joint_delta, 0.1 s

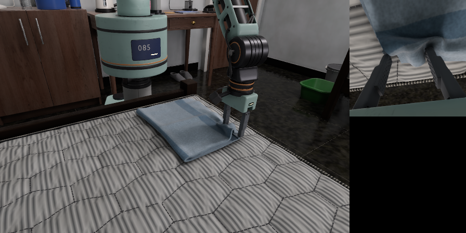R joints -9 78 -15 61 22 43 80, 714 19 563, 1 0 -100, -100 0 -1, 53. Torso joints 29. Camera 1078 -413 914, -74 46 -50, 52 86 2

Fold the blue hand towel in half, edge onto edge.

R502508499485500507503502
